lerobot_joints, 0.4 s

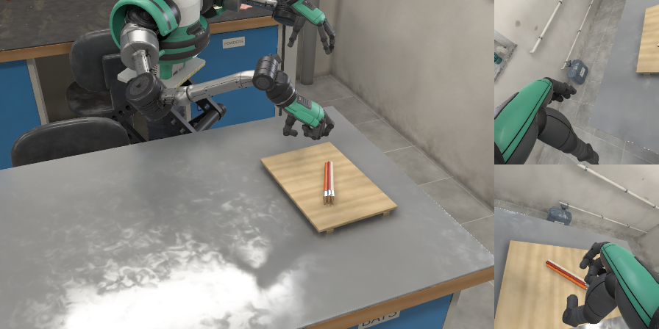R joints 69 55 -35 76 -102 78 172, 616 -364 136, -4 13 -99, 94 33 1, 30, tips 16 16 107, 16 78 108, 6 43 74, -10 40 66, -22 39 60. L joints 85 12 -52 103 42 -115 62, 501 -15 224, 0 0 -100, -100 0 0, 96, tips 15 12 123, 21 -106 124, 4 -106 125, -13 -107 122, -28 -104 102. Torso joints 226. Camera 947 -1499 861, -33 76 -57, 92 40 0
{"right_j1.pos": 68.6, "right_j2.pos": 54.7, "right_j3.pos": -34.6, "right_j4.pos": 75.5, "right_j5.pos": -101.9, "right_j6.pos": 77.7, "right_j7.pos": 172.1, "right_grip.pos": 31, "right_thumb_x.pos": 15.7, "right_thumb_y.pos": 16.2, "right_thumb_z.pos": 106.8, "right_index_x.pos": 15.9, "right_index_y.pos": 78.3, "right_index_z.pos": 107.6, "right_middle_x.pos": 6.1, "right_middle_y.pos": 43.5, "right_middle_z.pos": 74.3, "right_ring_x.pos": -9.6, "right_ring_y.pos": 39.9, "right_ring_z.pos": 65.9, "right_little_x.pos": -21.6, "right_little_y.pos": 39.0, "right_little_z.pos": 59.9, "left_j1.pos": 84.7, "left_j2.pos": 12.3, "left_j3.pos": -51.8, "left_j4.pos": 103.1, "left_j5.pos": 41.5, "left_j6.pos": -115.1, "left_j7.pos": 61.7, "left_grip.pos": 100, "left_thumb_x.pos": 15.0, "left_thumb_y.pos": 12.0, "left_thumb_z.pos": 123.1, "left_index_x.pos": 21.1, "left_index_y.pos": -105.7, "left_index_z.pos": 124.2, "left_middle_x.pos": 4.0, "left_middle_y.pos": -106.2, "left_middle_z.pos": 125.3, "left_ring_x.pos": -12.5, "left_ring_y.pos": -106.9, "left_ring_z.pos": 121.5, "left_little_x.pos": -28.1, "left_little_y.pos": -104.4, "left_little_z.pos": 102.2, "t1.pos": 225.6}

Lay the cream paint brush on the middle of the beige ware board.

{"right_j1.pos": 65.4, "right_j2.pos": 52.5, "right_j3.pos": -27.9, "right_j4.pos": 76.3, "right_j5.pos": -105.6, "right_j6.pos": 81.2, "right_j7.pos": 172.2, "right_grip.pos": 31, "right_thumb_x.pos": 15.8, "right_thumb_y.pos": 16.3, "right_thumb_z.pos": 106.8, "right_index_x.pos": 15.7, "right_index_y.pos": 78.2, "right_index_z.pos": 107.6, "right_middle_x.pos": 6.1, "right_middle_y.pos": 43.5, "right_middle_z.pos": 74.4, "right_ring_x.pos": -9.6, "right_ring_y.pos": 39.9, "right_ring_z.pos": 66.0, "right_little_x.pos": -21.5, "right_little_y.pos": 39.0, "right_little_z.pos": 60.0, "left_j1.pos": 84.8, "left_j2.pos": 12.3, "left_j3.pos": -51.8, "left_j4.pos": 103.1, "left_j5.pos": 41.6, "left_j6.pos": -115.3, "left_j7.pos": 61.7, "left_grip.pos": 100, "left_thumb_x.pos": 15.0, "left_thumb_y.pos": 12.0, "left_thumb_z.pos": 123.1, "left_index_x.pos": 21.1, "left_index_y.pos": -105.7, "left_index_z.pos": 124.2, "left_middle_x.pos": 4.0, "left_middle_y.pos": -106.2, "left_middle_z.pos": 125.3, "left_ring_x.pos": -12.5, "left_ring_y.pos": -106.9, "left_ring_z.pos": 121.5, "left_little_x.pos": -28.1, "left_little_y.pos": -104.4, "left_little_z.pos": 102.2, "t1.pos": 224.4}
